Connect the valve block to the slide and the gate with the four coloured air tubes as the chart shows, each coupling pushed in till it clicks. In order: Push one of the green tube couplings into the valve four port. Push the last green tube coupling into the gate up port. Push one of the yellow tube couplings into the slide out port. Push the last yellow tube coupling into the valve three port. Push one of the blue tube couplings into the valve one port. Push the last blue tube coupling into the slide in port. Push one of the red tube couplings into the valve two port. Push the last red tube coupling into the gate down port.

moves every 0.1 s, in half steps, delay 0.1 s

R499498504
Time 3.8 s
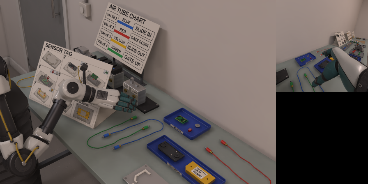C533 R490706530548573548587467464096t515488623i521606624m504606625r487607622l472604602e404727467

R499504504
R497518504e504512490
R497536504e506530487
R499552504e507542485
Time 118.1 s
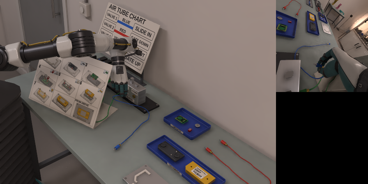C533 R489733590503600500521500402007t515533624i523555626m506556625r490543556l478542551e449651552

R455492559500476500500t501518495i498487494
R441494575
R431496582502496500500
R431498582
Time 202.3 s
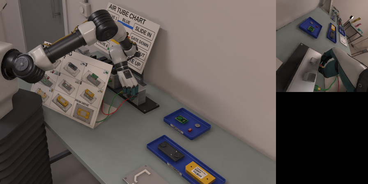C533 R499742598501600501555500417007t514534624i523556625m505556626r490543556l478542550e468638565

R493498495500496498500t500496500i501504500m500504500
R493500495500494498500t500492500i500509500m500511499r500499502l500499501
R495502495500492498500t501491500i500509500r500498506l501498505
R495500495500492500500t501495501m501507500r500499504l500499504
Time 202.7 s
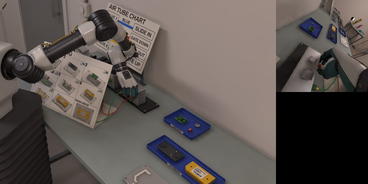C533 R498743597502600501558500419020t513528624i524563625m505564626r490542557l478541551e468638564

Rt501499501i500503501m501502500r500498504l501498504
Rr500499505l500499504
R498496500l501499504
Rr500501503l500500503
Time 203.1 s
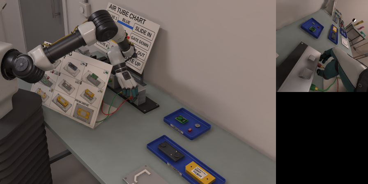C533 R498743596502600501560500420027t514526625i524568626m506568626r490540564l478539558e468638564

Rr500500502
Rr500500501l500500501
Rt501506500i499494500m500495500
hold
Rt500506500i500494500m500495500
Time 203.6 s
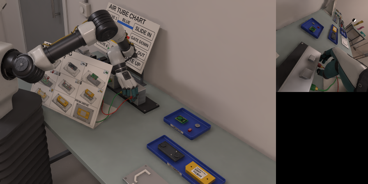C533 R498743596502600501560500420019t515530625i524563626m506564626r490540566l478539559e468638564

Rt500506500i500494500m500494500
Rt500503500i500494500m500495500
Rt500500499i500493500m500494500
Ri500497499m500494499
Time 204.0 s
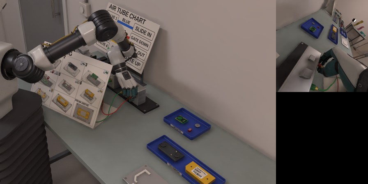C533 R498743597502600501560500420011t515533625i524558626m506559626r490540566l478539559e468638564

Ri500499499m500494500
Rm500494500
Rt501509498i499493498m500498498
Rt502518495i498489497m500494496r500500497l501500498
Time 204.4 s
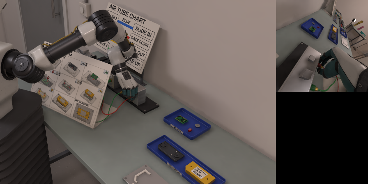C533 R498743596502600501560500420010t515530624i524557626m506554627r490540566l478539559e468638564

Rt502525491i497487495m499491493
Ri497487495r500500497l501501497
Ri497486495m499490495r500500497l501500497
Rr500500497
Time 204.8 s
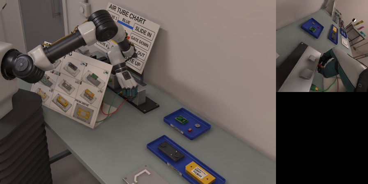C533 R498743596502600501560500420007t515533624i524556626m506554625r490540562l479540556e468638564

R498496500r500500497l500500498
R503496505500502500500
R507496509500504500500m499489495r500501497l500500498
R512496512502506498500
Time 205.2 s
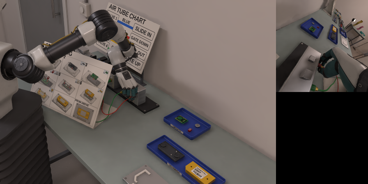C533 R498743597502600501559499419007t514533624i525555626m506555625r490540560l479540554e468638564

R514496515502504498500l500501498
R514496515
Rt506523492i496486495m500488494r500501498l500501499
hold
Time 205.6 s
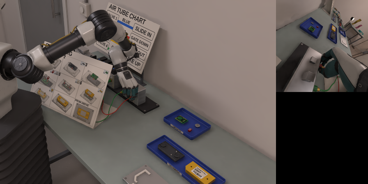C533 R499743597501600500557500418006t510534624i524555626m505555626r490541558l479540552e468639566

hold
Ri498486494r499502499l500501499
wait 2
R503496509
R499496504502498498500
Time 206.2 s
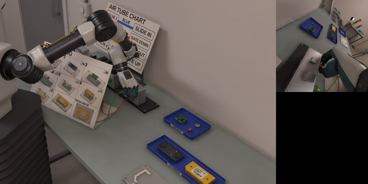C533 R499743597501600500557500418006t510534624i524555626m505555626r490543556l478542551e468639566

R496496501502496498500
R492496499
R492496499500496500500
R494496499
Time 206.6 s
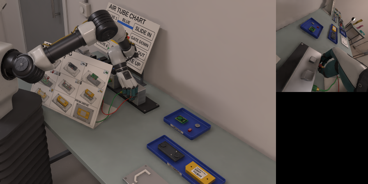C533 R499743597502600501559500419007t512534624i525556626m505555626r490543556l478542551e468638564

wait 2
Rt502512496i498492497m500494497
R494494499t499500500i500499500m500499500
Rt500498500i500502500m500502500
R494488497t500496500i500504500m500504500
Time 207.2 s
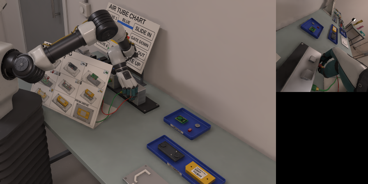C533 R498743597502600501559500419009t512533624i526557627m505556626r490543556l478542551e468638564

R494466497t501490500i501514500m500512500r500499502l500499501
R493440495500500498500t502491500i499513499m500512499r501497503l501497503
R486426489501500496500t502497500i498507499m500508499r500499505l501498505
R480420486503500492500m501502499r500499503
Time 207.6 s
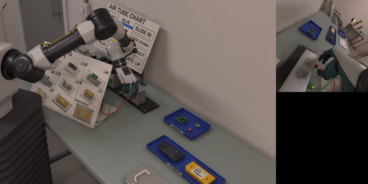C533 R498735596503600501559500419030t513524624i526569626m505567626r490541558l478539553e468635560

R483408491509500485500t501502500i499498499r499501505
R489398496512500478500r500499505l500501503
R490390496513500472500i500499500r500499505
R491392494516500468500l500500502
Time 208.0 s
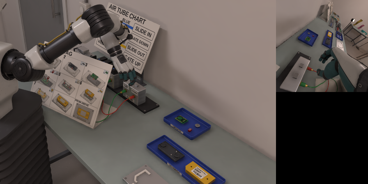C533 R495716595514599508559498419027t514526624i524568625m506568625r490541564l478540557e465627548

R491404494515500470500l500500501
R493424493514502476500
R495454495508502487500l501500501
hold
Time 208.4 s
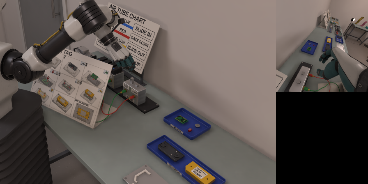C533 R495698594533593519558496419027t515526624i524568626m506568625r490540566l478540559e460619536

hold
hold
hold
hold
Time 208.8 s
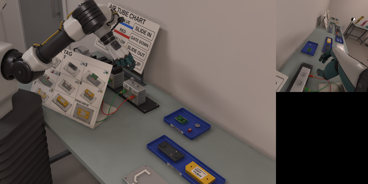C533 R495698594533593519558496419027t515526624i524568626m506568625r490540566l479540559e460619537

hold
hold
hold
R498498502
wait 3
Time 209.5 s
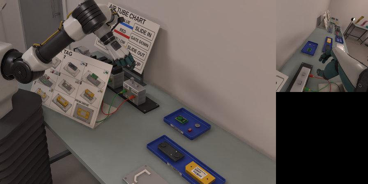C533 R495698594533593519558496419027t515526624i524568626m506568625r490540566l479540559e459619537

hold
hold
hold
hold
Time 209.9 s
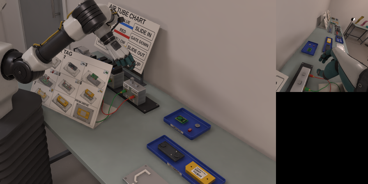C533 R495698594533593519558496419027t515526624i524568626m506568625r490540566l479540559e459619537

hold
hold
hold
hold
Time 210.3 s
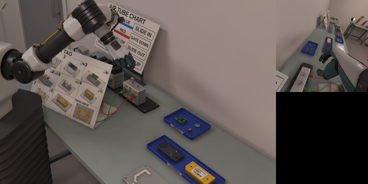C533 R495698594533593519558496419027t515526624i524568626m506568625r490540566l479540559e459619537

done
